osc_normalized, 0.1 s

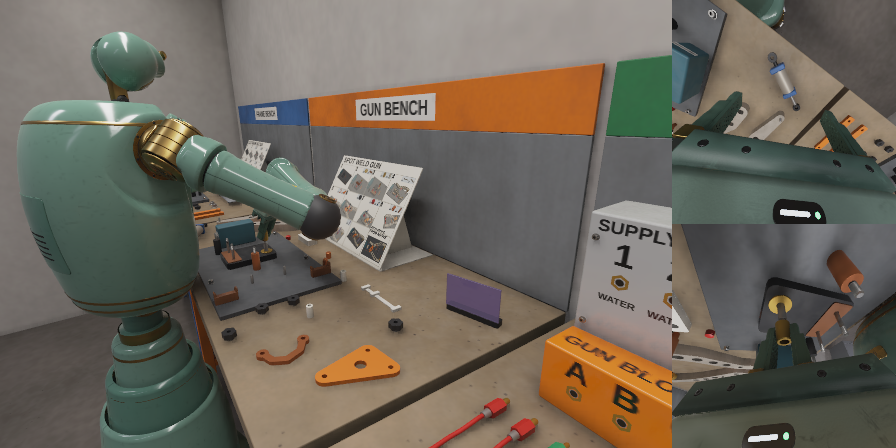R 342 -112 936, -8 46 -88, -99 -17 0, 18. L 324 299 1044, 0 0 -100, 0 100 0, 110. Base. Camera -290 -979 1287, 71 64 -30, 66 -75 -6

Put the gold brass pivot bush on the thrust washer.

[-0.002, -0.005, -0.015, 0.000, 0.000, 0.000, 1.00, 0.000, 0.000, 0.000, 0.000, 0.000, 0.000, -1.00, 0.000, 0.000, 0.000]
